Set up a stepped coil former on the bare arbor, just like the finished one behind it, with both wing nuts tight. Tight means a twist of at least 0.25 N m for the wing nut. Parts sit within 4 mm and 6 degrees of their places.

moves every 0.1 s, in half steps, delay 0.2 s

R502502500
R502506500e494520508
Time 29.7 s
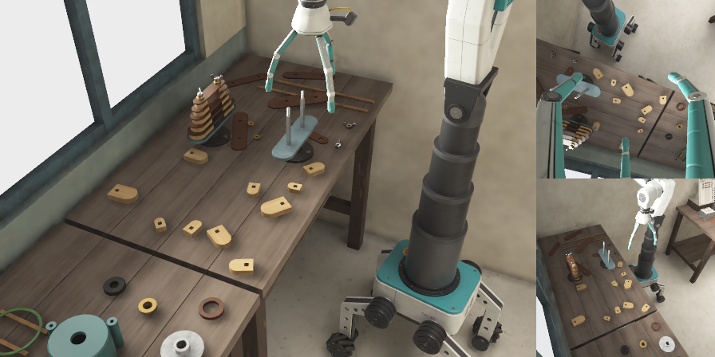C540 R528673536500600498442499419175t500404700i583548700m417548700e567585617

R502518500e485554514
R502534500e478588519
R502550500e475606518
R502556498e479604515
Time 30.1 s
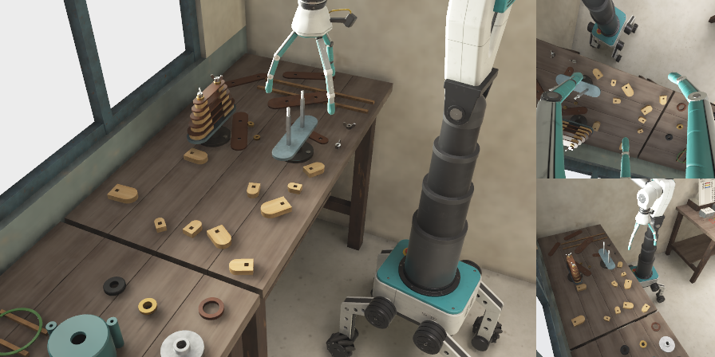C540 R528675536500600498442498419175t500404700i583548700m417548700e566589618

R502552498e486588509
R503552497e489584507
R502552500e489584507
R502556500e489586505
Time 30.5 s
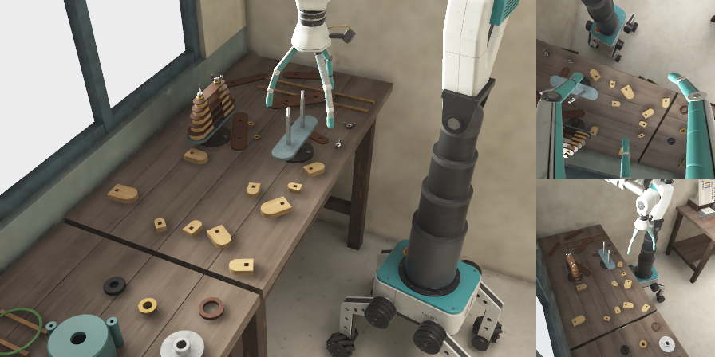C540 R528684536500600498442498419175t500404700i583548700m417548700e562607621

R502554500e489586505
R503556497e488588503
R503552497e488588503
R502544498e488584501
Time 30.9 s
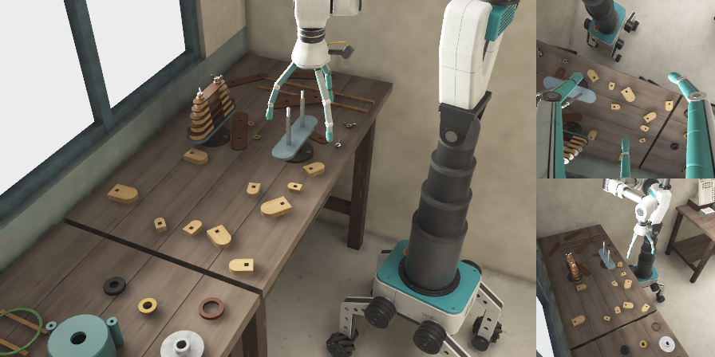C540 R528694536500600498442498419175t500404700i583548700m417548700e560622622

R502528500e490564500
Re494540501
hold
hold
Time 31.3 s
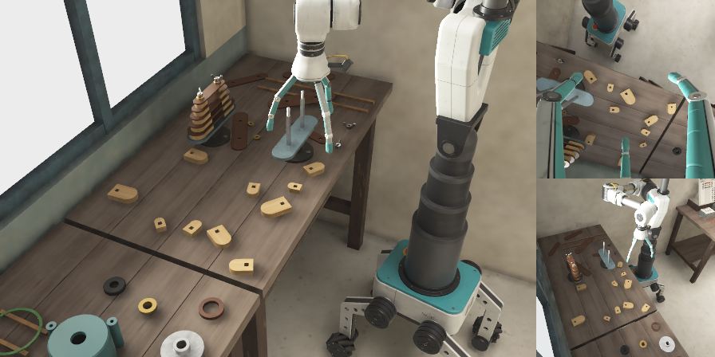C540 R528700536501600498442498419175t500404700i583548700m417548700e558637622

hold
hold
B500502502
B501509510
B503518520
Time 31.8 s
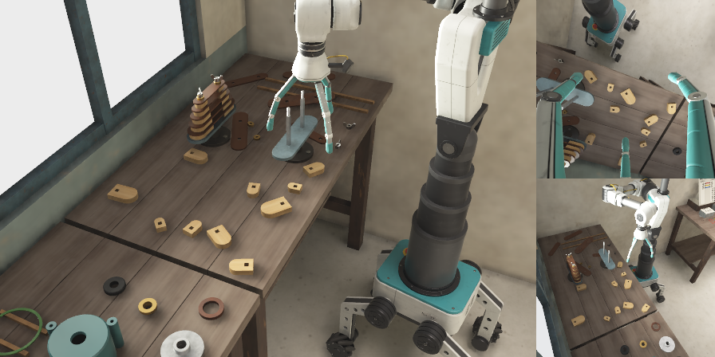C540 R528700536500600498442498419175t500404700i583548700m417548700e558639622

B505528530
B506538540
B507546550
B507552558
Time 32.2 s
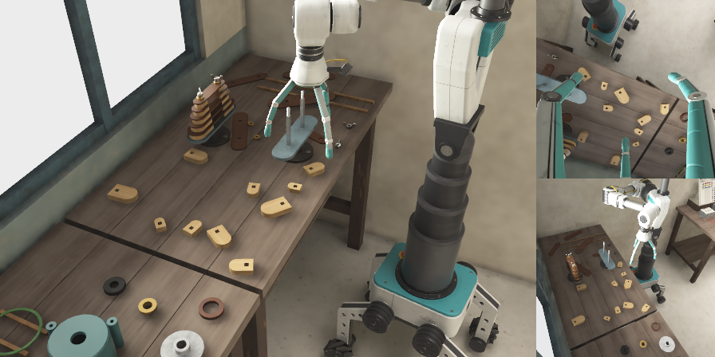C540 R526700527500600497446498416175t500404700i583548700m417548700e550639612

B507558564
B508562569
B508565573
B508568576
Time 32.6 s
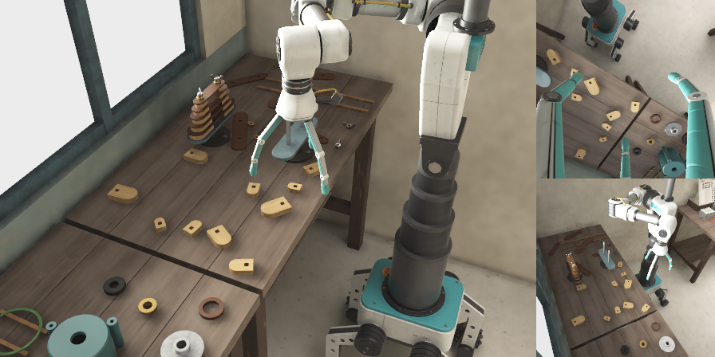C540 R518701492501600498461498408175t500404700i583548700m417548700e528639580

B508569576
B508568575
B508566573
B508562569
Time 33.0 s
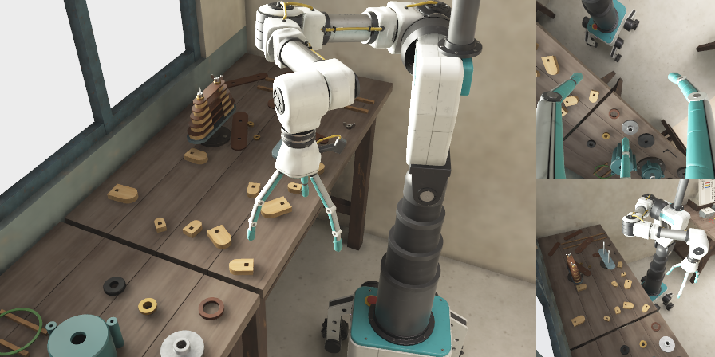C540 R518701446501600498483498402175t500404700i583548700m417548700e508639536

B507557563
B506550556
B506543548
B506535540
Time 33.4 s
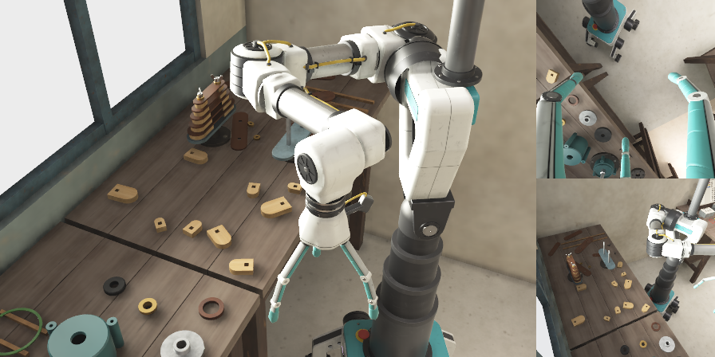C540 R528701404502600499504499400175t500404700i583548700m417548700e499639491

B504526530
B503517519
hold
hold
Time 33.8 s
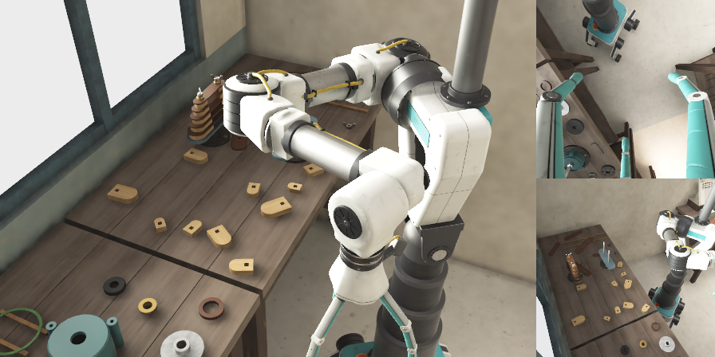C540 R537701381502600499516499401175t500404700i583548700m417548700e497639465

hold
hold
hold
hold
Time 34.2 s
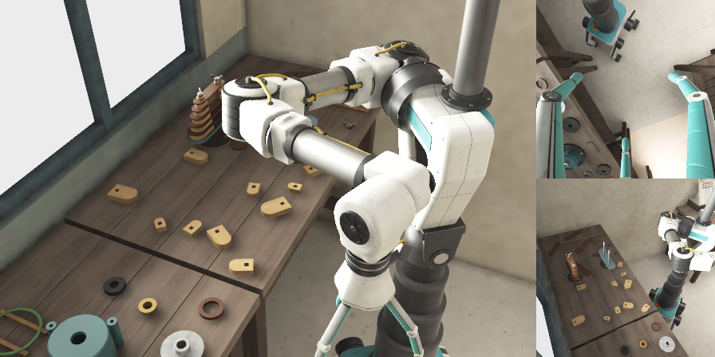C540 R538700380502600499517498401175t500404700i583548700m417548700e497639462

hold
hold
hold
hold
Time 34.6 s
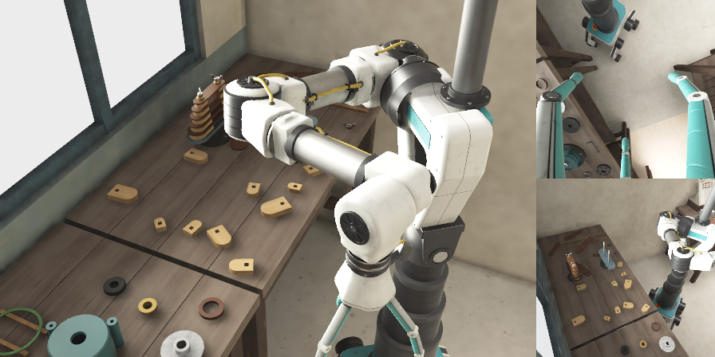C540 R538701379502600499517499401175t500404700i583548700m417548700e498639461

hold
R499502497497500501500
R495504490493500500500
R489506481487498499500
R481506471481498497500
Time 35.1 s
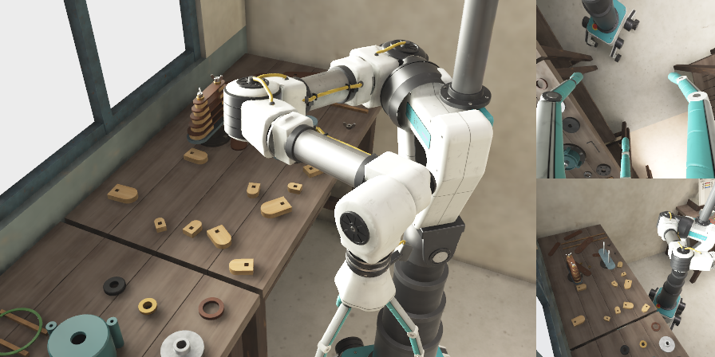C540 R538701379502600498517498401175t500404700i583548700m417548700e497639461

R473506464473496497500
R467506455468496498500
R460504448461494501500
R454500442456492503500
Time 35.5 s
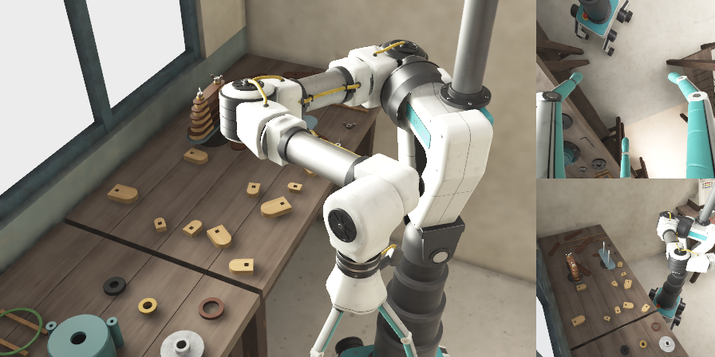C540 R535701374503599488518487402175t500404700i583548700m417548700e495642464

R448494441448488503500
R445486441445486505500e462548566
R445478446440484509500e464554572
R446470451438480512500e467558574
